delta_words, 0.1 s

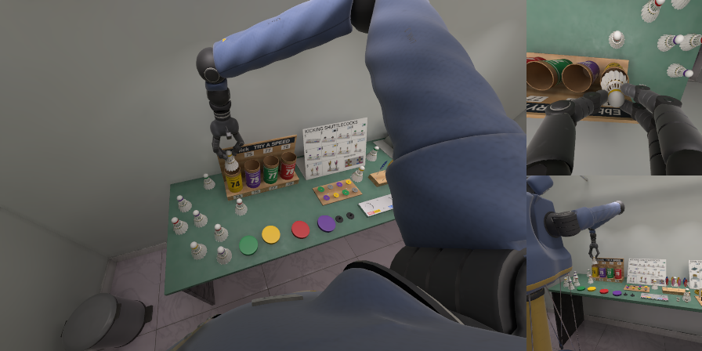R -154 527 604, -1 100 0, -95 -1 -30, 18, tips 0 -21 176, 15 20 178, -15 20 178. Base. Camera 816, 0 75 66, 100 0 0

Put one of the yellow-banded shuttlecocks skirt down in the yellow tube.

R right 1 down 6 tipaway 0 close 15t500505498i500496499m500496499 B500500500
